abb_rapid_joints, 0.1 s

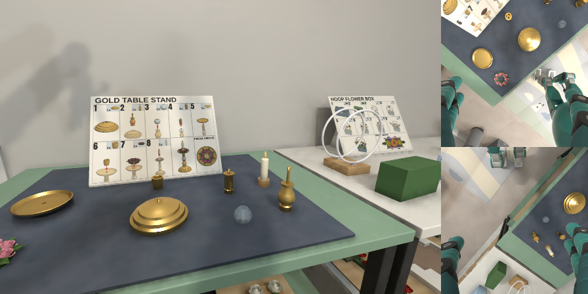R joints 128 25 -66 52 112 -115 -28, 438 31 488, 0 0 -100, 0 100 0, 126, tips 0 -75 146, 12 74 147, -12 74 147. L joints -19 146 26 56 140 -107 84, 392 465 500, 0 0 -100, 0 -100 0, 126, tips 0 75 145, 12 -74 147, -12 -74 147. Torso joints 487. Base. Camera 187 49 293, 82 50 -26, 52 -85 0
T_ROB_R: MoveAbsJ [127.8,25.5,-66.2,51.8,111.8,-115.2,-27.8], vmax, fine, tool0;
T_ROB_R: g_MoveTo 126.1;
T_ROB_R: Set_thumb [0.0,-74.9,145.6];
T_ROB_R: Set_index [11.5,73.6,146.7];
T_ROB_R: Set_middle [-11.5,73.6,146.7];
T_ROB_L: MoveAbsJ [-18.6,145.9,25.5,56.4,139.5,-106.7,84.4], vmax, fine, tool0;
T_ROB_L: g_MoveTo 126.1;
T_ROB_L: Set_thumb [0.0,75.1,145.4];
T_ROB_L: Set_index [11.5,-74.1,146.5];
T_ROB_L: Set_middle [-11.5,-74.1,146.5];
Set_torso [487.2];
Set_base [0.0,0.0,0.0];

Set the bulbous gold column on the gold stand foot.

T_ROB_R: MoveAbsJ [127.9,25.3,-66.2,51.8,111.8,-115.2,-27.6], vmax, fine, tool0;
T_ROB_L: MoveAbsJ [-18.5,145.8,25.4,56.5,139.4,-106.7,84.3], vmax, fine, tool0;
Set_base [39.3,-30.6,2.9];
